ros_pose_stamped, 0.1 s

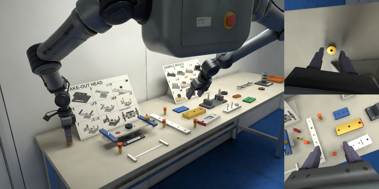R 341 -305 195, 53 0 -85, 0 -100 0, 66. L 493 372 46, 0 0 -100, 100 -6 0, 46. Base. Camera -585 478 618, 85 -42 -33, -45 -89 -3
right_pose: {position: {x: 0.3407, y: -0.3049, z: 0.1945}, orientation: {x: -0.962, y: 0.000, z: -0.273, w: 0.000}}
right_gripper: {position: 0.0657}
left_pose: {position: {x: 0.4934, y: 0.3722, z: 0.0461}, orientation: {x: 0.727, y: 0.686, z: -0.001, w: 0.001}}
left_gripper: {position: 0.0456}
base: {forward: 0.0000, left: 0.0000, turn_left: 0.000}

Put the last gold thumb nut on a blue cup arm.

right_pose: {position: {x: 0.3407, y: -0.3052, z: 0.1947}, orientation: {x: -0.962, y: 0.000, z: -0.273, w: 0.000}}
left_pose: {position: {x: 0.4935, y: 0.3717, z: 0.0326}, orientation: {x: 0.725, y: 0.689, z: 0.000, w: 0.001}}
base: {forward: -0.0001, left: 0.0001, turn_left: 0.000}
